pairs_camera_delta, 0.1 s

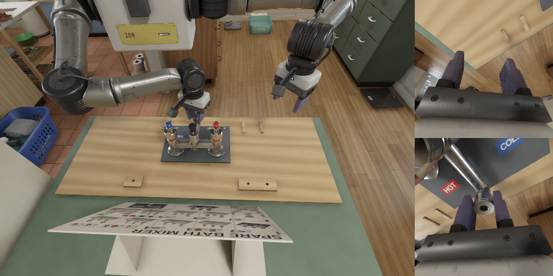R -41 -82 747, 5 62 78, -88 -34 32, 31. L 233 -109 587, 5 62 78, -61 -60 52, 60. Base. Camera 1485, -5 -62 -78

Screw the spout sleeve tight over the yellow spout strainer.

R: position x=+2 y=+0 z=+1 rotation rx=+1.3 ry=+16.2 rz=+20.1 grip=-5 | L: position x=+1 y=+0 z=+0 | base forward=+0 left=+0 turn_left=+0.0
